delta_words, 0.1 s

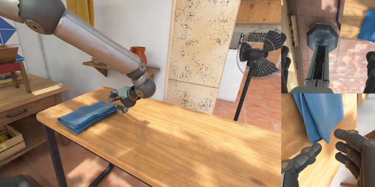R -104 324 646, -54 57 62, -38 -82 43, 22, tips 0 -20 145, 23 19 147, 0 20 146, -23 19 147. L -503 -153 847, 0 100 0, 85 0 -52, 126, tips 0 76 145, 23 -74 147, 0 -74 147, -23 -74 147. Camera 1154, 1 39 92, 100 -2 0

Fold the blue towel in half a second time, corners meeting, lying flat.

R left 7 down 6 away 8 tipaway 1 open 1t500499501i500501500m500499500r500499500 L left 1 tipaway 0
